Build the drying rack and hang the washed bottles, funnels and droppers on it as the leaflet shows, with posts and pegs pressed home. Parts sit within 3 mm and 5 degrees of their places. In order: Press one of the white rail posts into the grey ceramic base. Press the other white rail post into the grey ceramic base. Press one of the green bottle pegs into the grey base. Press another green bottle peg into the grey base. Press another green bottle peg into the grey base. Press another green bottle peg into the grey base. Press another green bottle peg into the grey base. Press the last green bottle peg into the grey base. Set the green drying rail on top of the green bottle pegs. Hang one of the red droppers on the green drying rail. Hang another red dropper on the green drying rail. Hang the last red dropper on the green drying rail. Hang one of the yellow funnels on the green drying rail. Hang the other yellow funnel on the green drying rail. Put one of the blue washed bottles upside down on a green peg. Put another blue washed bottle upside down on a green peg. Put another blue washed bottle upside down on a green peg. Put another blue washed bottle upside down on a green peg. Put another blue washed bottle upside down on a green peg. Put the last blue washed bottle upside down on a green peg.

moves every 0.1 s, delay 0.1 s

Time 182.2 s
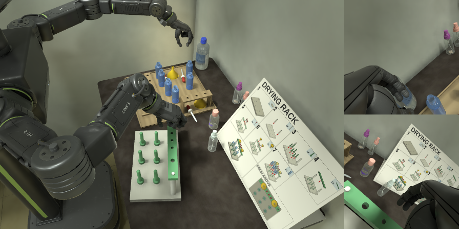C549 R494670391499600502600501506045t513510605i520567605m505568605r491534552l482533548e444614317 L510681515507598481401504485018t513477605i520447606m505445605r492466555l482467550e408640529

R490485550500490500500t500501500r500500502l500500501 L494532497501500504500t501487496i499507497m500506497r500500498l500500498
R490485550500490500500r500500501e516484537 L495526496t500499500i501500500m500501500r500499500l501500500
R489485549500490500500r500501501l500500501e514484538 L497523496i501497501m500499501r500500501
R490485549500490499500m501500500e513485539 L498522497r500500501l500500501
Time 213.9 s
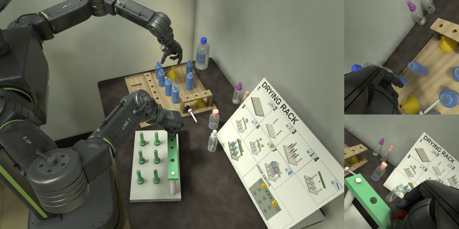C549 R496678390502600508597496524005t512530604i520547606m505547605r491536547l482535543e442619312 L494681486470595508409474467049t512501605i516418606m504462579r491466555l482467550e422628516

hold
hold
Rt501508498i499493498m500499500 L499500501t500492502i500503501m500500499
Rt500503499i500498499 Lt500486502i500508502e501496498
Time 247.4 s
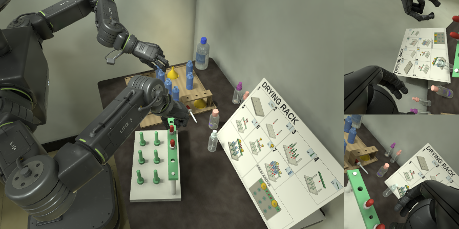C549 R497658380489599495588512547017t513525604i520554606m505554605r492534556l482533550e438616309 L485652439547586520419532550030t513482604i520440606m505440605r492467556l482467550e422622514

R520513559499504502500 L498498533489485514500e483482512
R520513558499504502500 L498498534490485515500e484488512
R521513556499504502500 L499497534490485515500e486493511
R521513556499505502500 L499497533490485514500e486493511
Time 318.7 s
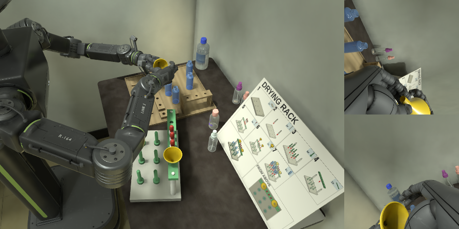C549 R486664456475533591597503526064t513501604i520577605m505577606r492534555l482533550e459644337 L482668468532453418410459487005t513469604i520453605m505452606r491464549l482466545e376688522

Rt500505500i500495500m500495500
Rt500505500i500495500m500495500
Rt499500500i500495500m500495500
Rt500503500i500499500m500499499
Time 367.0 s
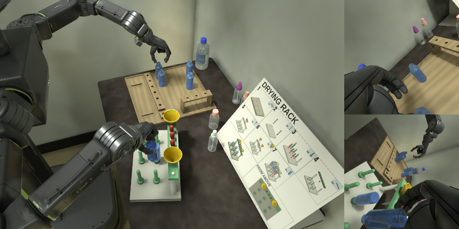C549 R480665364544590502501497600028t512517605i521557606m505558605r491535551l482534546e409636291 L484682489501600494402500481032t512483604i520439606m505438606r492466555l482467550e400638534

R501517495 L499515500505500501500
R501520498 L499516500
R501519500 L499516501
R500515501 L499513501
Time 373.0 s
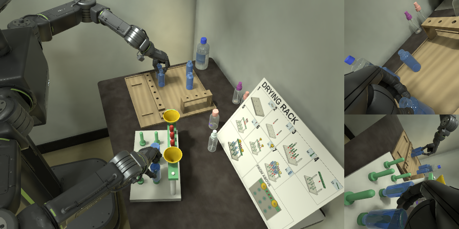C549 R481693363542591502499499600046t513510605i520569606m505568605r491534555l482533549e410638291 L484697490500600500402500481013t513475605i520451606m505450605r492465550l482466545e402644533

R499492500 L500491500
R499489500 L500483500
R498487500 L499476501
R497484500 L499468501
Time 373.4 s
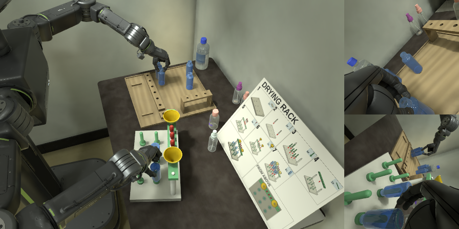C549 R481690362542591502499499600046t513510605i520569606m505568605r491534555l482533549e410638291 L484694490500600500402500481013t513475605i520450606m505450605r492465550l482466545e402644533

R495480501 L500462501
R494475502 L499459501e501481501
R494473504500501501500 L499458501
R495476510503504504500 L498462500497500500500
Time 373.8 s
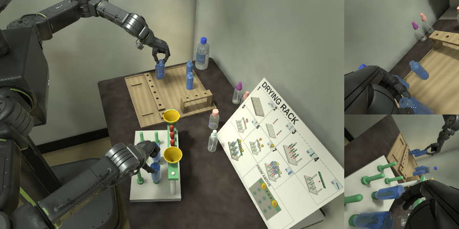C549 R480684363542591502499499600046t513510605i520569606m505568605r491534555l482533549e408638290 L484682490500600500402500481013t513475605i520450606m505450605r492465550l482466545e402639533

R495481517506507508500 L498469499494500499500
R496486524509510511500 L498478498489499499500
R496488529511512512500 L498485498485499499500
R496489532511513513500 L498491498482498499500
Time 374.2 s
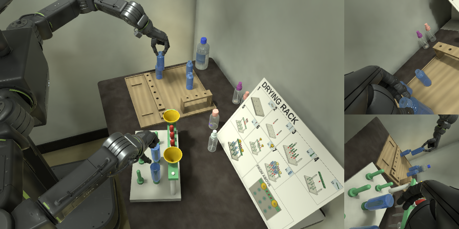C549 R478677369534594505508492599046t513510605i520569606m505568605r491534555l482533549e411637291 L484672489501600492402499480013t513475605i520450606m505450605r492465550l482466545e400635534

R495490534512514514500 L498495497480498498500
R495490535512514514500e521491508 L498497497480498498500
R495490534512514514500e520490509 L498497496480498498500
R494489533512513513500 L498498496480498498500
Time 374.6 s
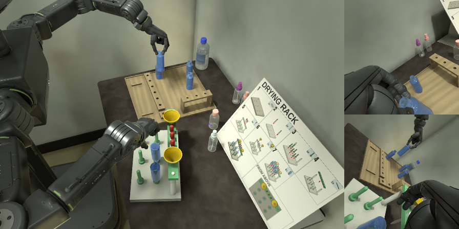C549 R477674380520597513526482595046t513510605i520569606m505568605r491534555l482533549e417635293 L484670487503595470402496479013t513475605i520450606m505450605r492465550l482466545e396637536

R494489533512513513500 L498499496479498498500
R494490532512513513500 L498498496479498498500
R495491532512514514500 L497499496479498498500
R497491533512514514500 L497499496480498498500
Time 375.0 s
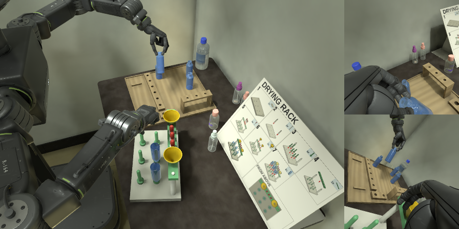C549 R475671391507597524543475587046t513510605i520569606m505568605r491534555l482533549e423633296 L484669485506586449403493478012t513475605i520450606m505450605r492465550l482466545e392639538

R499492534512514514500e523492515 L497499496480498498500
R502494534512514514500 L498499496480498498500
R504496534512514513500 L498499495479498498500
R506496534512514513500 L498499495479498498500t499492498i499505498m500504499
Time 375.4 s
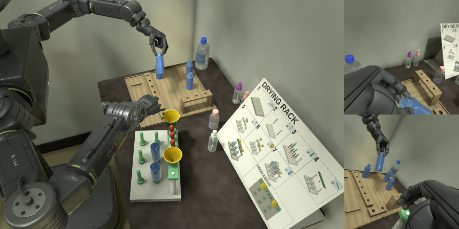C549 R475669403496593536561473575046t513510605i520569606m505568605r491534555l482533549e431631301 L483669483509571430403490478012t513475605i520450606m505450605r492465550l482466545e388643539

R507496534512514513500 L497499495479497498500
R508497535512514514500 L498499495480497498500r500499499
R509498535512514514500 L498499494480498498500t501492498l500500499
R510499535512514514500 L498500495480498498500i499504499
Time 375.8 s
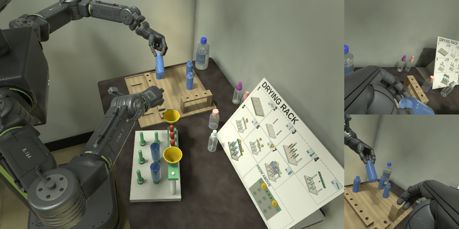C549 R477668415489586549576475560046t513510605i520569606m505568605r491534555l482533549e439630307 L483668481512552416403486478012t512475605i520451605m505450606r492465549l482466545e385646540

R510498536512514513500 L498500495479498498500m500505498
R509497536512514513500 L498500495479498498500e495514499
R509497536512514513500e523513528 L498500494480498498500t501491498e496516497
R509498536512514514500 L498500494480498498500e496519496
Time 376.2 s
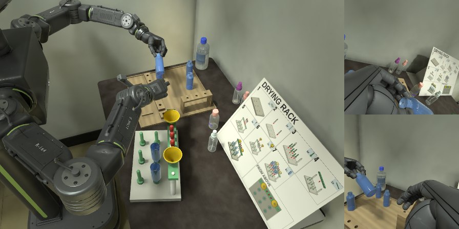C549 R481667428485577562588482544046t513510605i520569606m505568605r491534555l482533549e448633316 L483667479515531406404483479012t512475605i520451606m505450605r492464549l482466544e382651540

R509499535512514514500 L498499494480498498500e496523495
R508500534511514513500 L498500494481498498500e496525494
R508499532511513512500 L498499494483498498500e497526493
R506499527509511510500 L498499494486498499500
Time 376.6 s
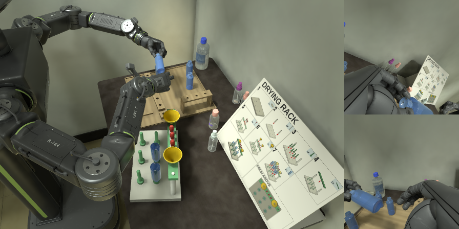C549 R484666441484565574596492528046t513510605i520569606m505568605r491534555l482533549e454638326 L482667477518509402404481481012t512475605i520451606m505450605r492464549l482466544e381658538

R505500522508510508500 L498499495488499499500
R504499515506507506500 L498499496491499499500
R503499510504505504500 L499500497493499499500
R501499505
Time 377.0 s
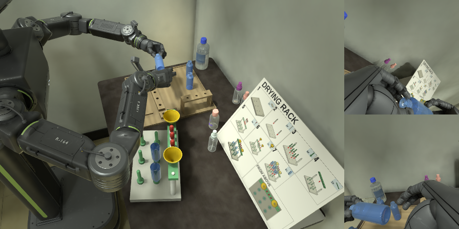C549 R486666448486557581598499518046t513510605i520569606m505568605r491534555l482533549e458643333 L482666476519495402404479482012t512475605i520451606m505450605r492464549l482466544e380664536

L499499499
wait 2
R499500500 L499499499
hold
L499499498
hold
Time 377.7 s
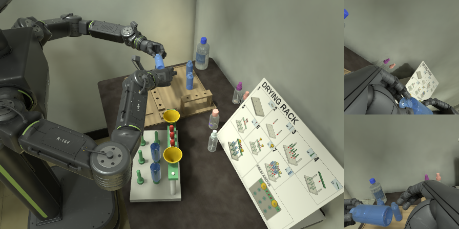C549 R486666449487556582599500516046t513510605i520569606m505568605r491534555l482533549e459645335 L482666476520493402404479482012t512475605i520451606m505450605r492464549l482466544e379666536

R499499499 L499499498
hold
hold
R498498503
R497498507
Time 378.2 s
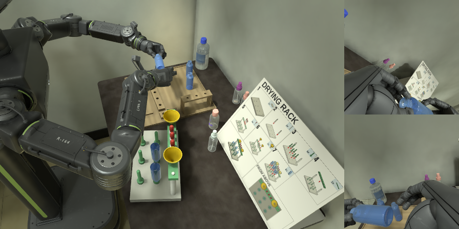C549 R486666449487556582599500516046t513510605i520569606m505568605r491534555l482533549e459645335 L482666475520493402404479482012t512475605i520451606m505450605r492464549l482466544e379666536

R497497511
R497498513
R497499513
R497500512
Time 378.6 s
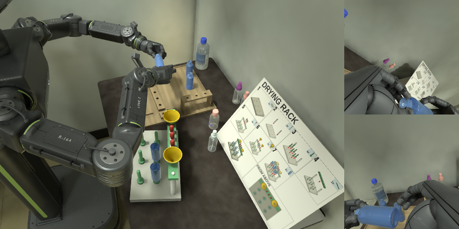C549 R486665453487556582599500516046t513510605i520569606m505568605r491534555l482533549e460645338 L482666475520493402404479482012t512475605i520451606m505450605r492464549l482466544e379666536

hold
hold
R499499500
hold
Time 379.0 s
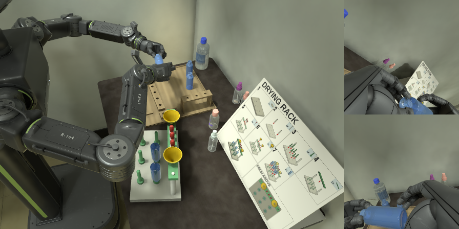C549 R485665456486556582599500516046t513510605i520569606m505568605r491534555l482533549e461645341 L482666475520493402404479482012t512475605i520451606m505450605r492464549l482466544e379666536

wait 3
R499500498 Lt502491498m500506498r500500499
Re500496499
hold
hold
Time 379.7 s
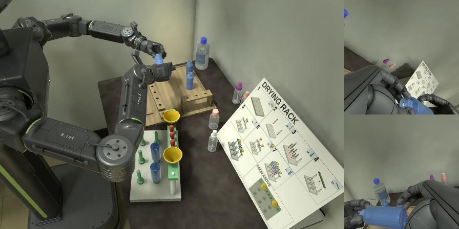C549 R485665456487556582599500516046t513510605i520569606m505568605r491534555l482533549e461645341 L482666475520493402404479482012t513475605i520451606m506450606r492465548l482466544e379666536

hold
hold
R499498499499499500500t500505500i500495500m500495501l501499501
R499497500
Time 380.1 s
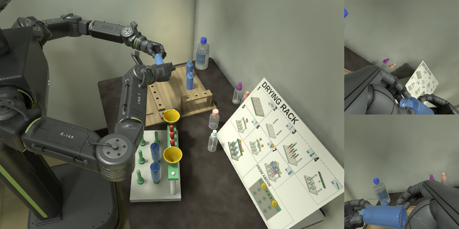C549 R485665456487556582599500516046t513510605i520568606m505568605r491534555l482533549e461644341 L482666475520493402404479482012t514475605i520451606m506451606r492465548l482466544e379666536

Rt500505500i500494500m500495500
R499498500t500504500i500494500m500494500
Rt500504500i500494500m500494500
Rt500504500i500494500m500494500 Lt499491498m499504498
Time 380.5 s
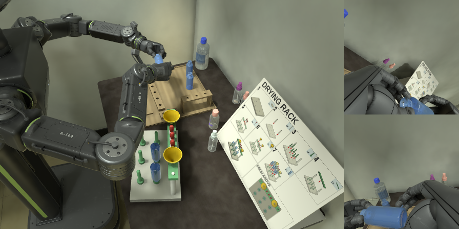C549 R485665456486557581599501517032t513516605i520561606m505560606r491534555l482532550e461643341 L482666475520493402404479482012t514475605i520451606m506451606r492465548l482466544e379666536

Rt500501500i500493500m500494500
R499499499t500503499i499497499m500498499
Rt500508499i499498499m500498499r500500498l500500498
hold
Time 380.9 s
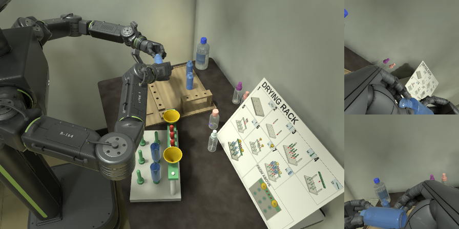C549 R485665456486557581599501517029t513515605i520557606m505557606r491534555l482532550e461643341 L482666475520493402404479482012t513475605i520451606m505451605r492465548l482466544e379666536

Rt500509499i500496499m500497499r500500497l500500498
Rm500496499l501500498
hold
Rr500500498l500501498
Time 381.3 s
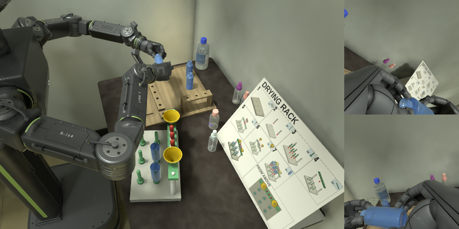C549 R485665456486557581599501517028t513517605i521558606m506558606r492534552l483532547e461643341 L482666475520493402404479482012t512475605i520451606m505450605r492465548l482466544e379666536

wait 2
Rr500501499l500501499 Lt500495499i500502499m500502499
Lt501500500i500501500m500501500
Lt500501500i500499500m500499500
Lt500502500i500498500m500498500
Lt500502500i500497500m500497500
Rt501507498i499496499r500500499 Lt500502500i500497500m500497500
Lt500506500i500491500m500492500r500501502l500500501
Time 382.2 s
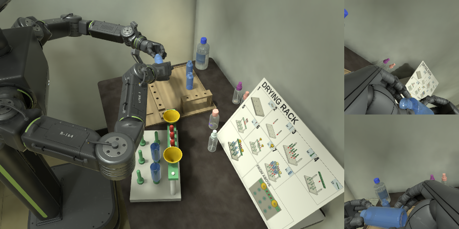C549 R485665456486557581599501517028t512517605i521558605m506558606r492535550l482534545e461643341 L482666475520493402404479482017t513478605i520449606m505448606r492465548l482466544e379666536

Li500490500m500491500r500501504
Lt500504499r500501503l500501504
Lt500501499
Lr500500502l501501503
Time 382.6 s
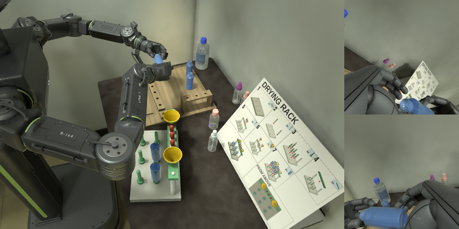C549 R485665456486557581599501517028t513517604i520557605m506558606r492535549l482534545e461643341 L482666475520493402404479482032t512483605i520439606m505439606r492466551l482466546e379666536

Ll501501502
Ll500500501
Li500501499r500500502l500500501
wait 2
R500499494 L499499503r500500501
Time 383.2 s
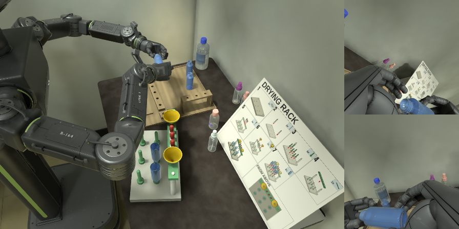C549 R485665456486557581599501517028t513517604i520557605m506557606r492535549l482534545e461643341 L482666475520493402404479482032t513483604i520439605m505438606r492466555l482467550e379666536

R500499489500499499500 L498499507
R499498485498498497500 L497500510503501500500
R497497483496495495500 L497501511505501501500
R495496482494493492500t502507499m499496498 L498502510509501501500
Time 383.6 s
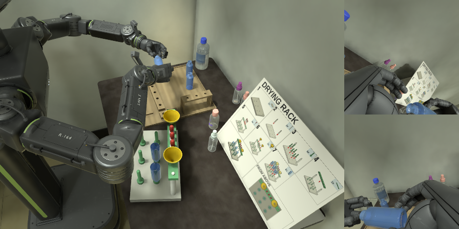C549 R485664452486558580598499518028t513517604i520557605m506557606r492535549l482534545e460643339 L482666478519494402404480482032t513483604i520439605m505438606r492466555l482467550e378666536

R493497481492490490500 L499503510512501501500
R491497479490488488500 L499503509516502501500
R489497478489487487500 L499503508518502501500
R489496478488486486500 L498503509519502502500
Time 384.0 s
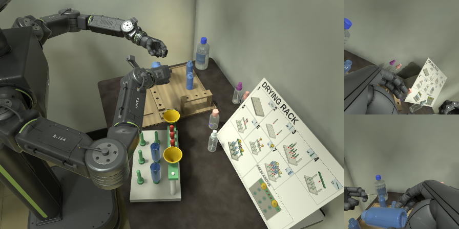C549 R483664446485567572595490530028t514517604i520557605m505557605r492535549l482534545e458639333 L481668481517509402404481481032t513483604i520439605m505438606r492466555l482467550e378661538

R489496478488486486500 L499503509519502502500
R490496478488486486500t499507499 L499503510520502502500
R490497478488486486500e490477486 L499504510520502501500
R490497479488486486500 L499504510520502501500
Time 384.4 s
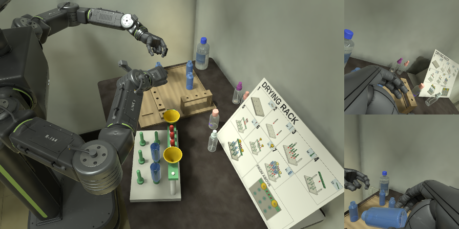C549 R480663438486579560586480546028t514517604i520557605m505557605r492535549l482534545e455632327 L481670484515530406404483479032t513483604i520439605m505438606r492466555l482467550e379654540

R489497479488486486500 L499504509520502502500
R489497479488486486500 L499503509520501502500
R489497479488486486500 L499503508520501502500
R489497479488486486500 L499503508520502501500
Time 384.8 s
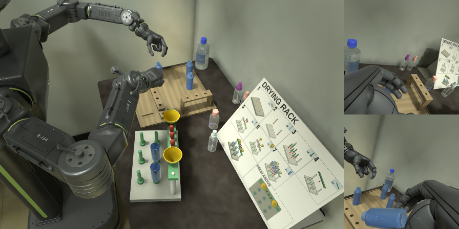C549 R477663431492588547573474563028t513516604i520557605m505557605r492535549l482534545e451625322 L481672488512551415403486478032t513483604i520439605m505438606r492466555l482467550e380650540

R490498479488486487500 L499503508520502502500
R492499480488486487500 L500503509520502502500e508489500
R494500481488486486500 L500504509520502502500
R497500481488486486500 L500503509520502501500
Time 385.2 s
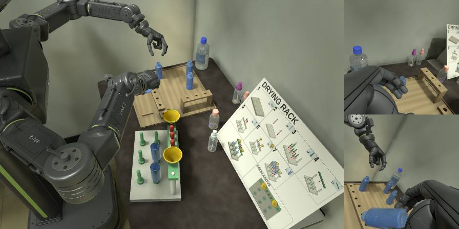C549 R474663424500594533558473577028t513517604i520557605m505557605r492535549l482534545e447622317 L481674492509570429403489477032t513483604i520439605m505438606r492466555l482467550e382647541

R499500480488486486500 L499503508520502501500
R501501481488486486500 L499504507520502502500
R503501481488486486500e493493494 L499505507520502502500
R504502482488486486500 L499505507520502502500
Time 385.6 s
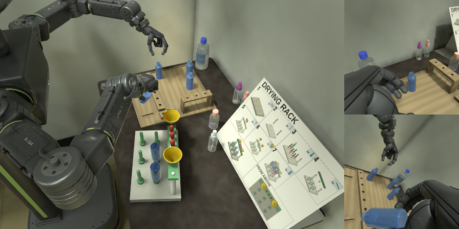C549 R475663417512597521540476589028t513517604i520557605m505557605r492535549l482534545e444621314 L481676495506584446403493478032t513483604i520439605m505438606r492466555l482467550e384644540

R504502482488486486500 L498505507520502501500
R503502482488486486500 L498505507520502501500
R503502482488486486500t499508499 L498505507520502502500
R503502482488487486500 L499505507520502502500
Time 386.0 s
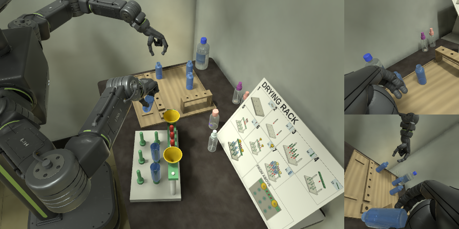C549 R477664410525596511521484596028t513517604i520557605m505557605r492535549l482534545e442619312 L481679498504594467402496479032t513483604i520439605m505438606r492466555l482467550e387642540

R504502482488487486500 L499506507519502502500
R503502484489488487500 L499506506518501501500
R502504487490489489500 L499507505516501501500
R502508490493492492500 L499508504513501501500
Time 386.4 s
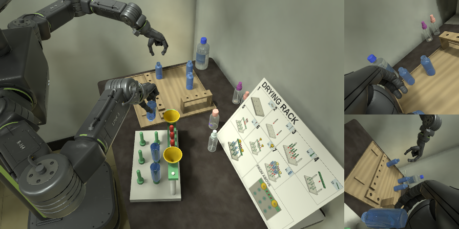C549 R479665405539592503505495600028t512517604i520557605m505557605r492535549l482534545e439620310 L480681501501599488402499480032t513483604i520439605m505438606r492466555l482467550e390641539

R502513493495495495500 L499510503510501501500
R502518496 L499514502507501501500
R502520498 L499516501
R501519499 L499516501
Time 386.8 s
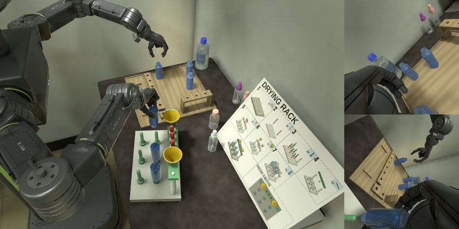C549 R480669402544590500499500600028t512517604i520557605m505557605r492535549l482534545e439621309 L480685503500600500402500481032t513483604i520439605m505438606r492466555l482467550e392642538

R500516500t501507499m501497499 L498513500
L498508500
R499505500
R499501500
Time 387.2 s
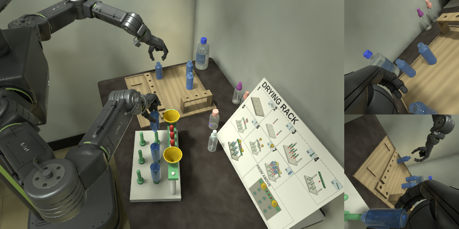C549 R480674402544590500499500600028t512517604i520557605m506557605r492535549l482534545e440623309 L480689503500600500402500481032t513483604i520439605m505438606r492466555l482467550e392644538

hold
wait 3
Rt502508499
R499499500
hold
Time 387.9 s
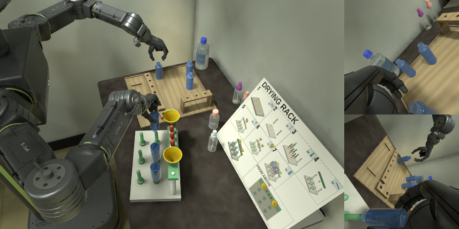C549 R480674402544590500499500600028t513517604i520557605m506557605r492535549l482534545e440623309 L480689503500600500402500481032t513483604i520439605m505438606r492466555l482467550e392644538

hold
R499501501500500499500t500506499m499498500 L499501501
R500503501500500498500r500500501l500500501 L499503501
R500504501500500498500 L500505500
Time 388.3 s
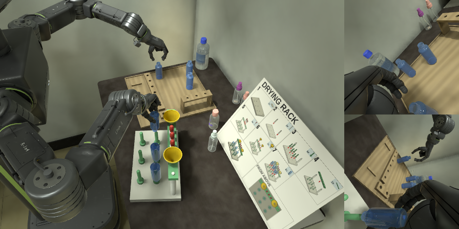C549 R480675402545590500499500600028t513517604i520557605m505558605r492535549l482534545e440623309 L480690503500600500402500481032t513483604i520439605m505438606r492466555l482467550e392644538

R499505501500500498500 L500506500
R499506501e502499502 L500506499
R499508500500500499500 L499506500
R499509500 L499505500
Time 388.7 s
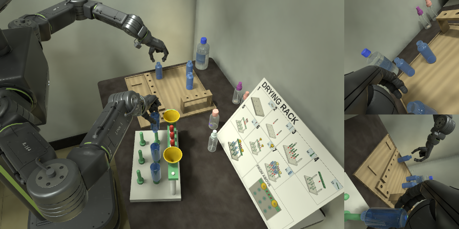C549 R481677403546589500499500600028t513517604i520557605m505558606r492535550l482534546e440624310 L480692503500600500402500481032t513483604i520439605m505438606r492466555l482467550e392645538

R499511500 L499505500
R499513500 L500505499
R499516500 L500505499e502499499
R499518500 L499504500
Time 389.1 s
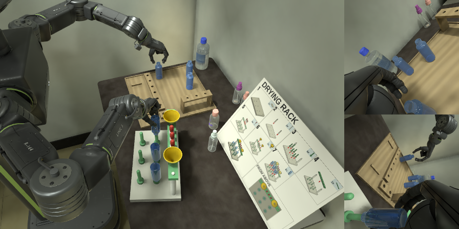C549 R481681403547589500499501600028t513517604i520557605m505558606r492535550l482534546e441625310 L480694503500600500402500481032t513483604i520439605m505438606r492466555l482467550e392646537

R498519499 L499503500
R498520499 L499504500
R499520499 L499504500
R499518499 L499504500
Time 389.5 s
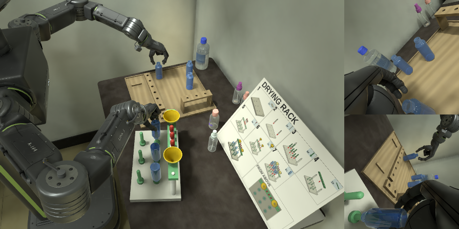C549 R480687403547589500499501600028t513517604i520557605m505558606r492535550l482534546e442627311 L481695503500600500402500481032t513483604i520439605m505438606r492466555l482467550e392645537

R499513500 L499504500
R499509500 L498504500
R499507500 L498503499
L499502499
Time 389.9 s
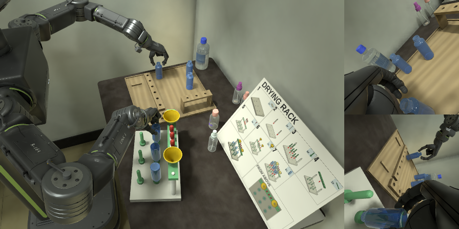C549 R481692403546589500499500600028t513517604i520557605m505558606r492535550l482534546e443630311 L480697503500600500402500481032t513483604i520439605m505438606r492466555l482467550e392646537

R499502499
hold
hold
hold
Rt500503500i500498500m500498500 Lt500495500i500503500m501506499
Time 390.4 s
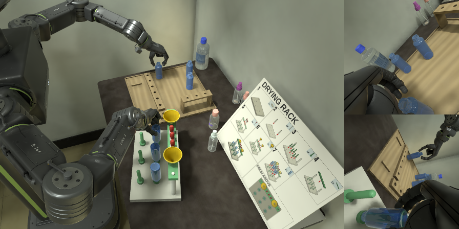C549 R480693403547588500499501600028t513517604i520557605m505558606r492535550l482534546e443630311 L480697503500600500402500481032t513483604i520439605m505438606r492466555l482467550e392646537

Rt500499500i500499500m500499500
Ri500501500m500501500 Li500504501m500506500
Rt500499500i500502500m500502500 Lt500496500i500503500m500505500
Rt500498500i500503500m500503500 Li500504500m500505500
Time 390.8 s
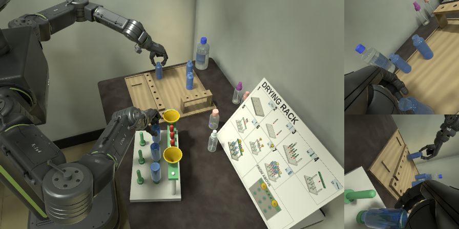C549 R480693403547588500499501600031t512515604i520558605m505558606r492535550l482534546e443630311 L480697503500600500402500481023t513478604i520442605m505445605r492466555l482467550e392646537

Rt500497500i500503500m500503500 Lt500496500i500505500m500505500
Rt500493500i500509500m500509500r500500502l500500501 Lt500496500m500505500
Rt500496500l501499502 Lt500501500i500505500m499500500
Rr500500503l501499502 Li500505500m500500499
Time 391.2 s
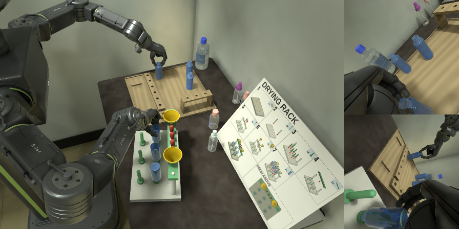C549 R480693403547589500499501600042t512510605i520565606m505565606r492535552l482534546e443630311 L481697503500600500402500481016t513476605i520448605m506448606r492466555l482467550e392646537

Rl501499502 Li500505500
Rr500500502l500499502 Li500505500
Li500506500
Rl500500501 Lt500497499i499501499
